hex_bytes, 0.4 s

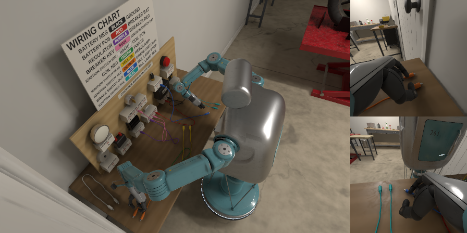R 118 1067 955, 47 81 34, 49 8 -87, 12, tips 18 28 106, 18 66 108, 7 44 74. L -271 1097 270, -25 82 -51, -90 0 43, 9, tips 18 -29 107, 18 -65 108, 7 -43 74. Base. Camera 1927, -5 78 62, 100 6 0

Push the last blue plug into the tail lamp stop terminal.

737A278B760685097DE03800800800800800800800800800800800800800800800E62800800800800800800800800800800800800
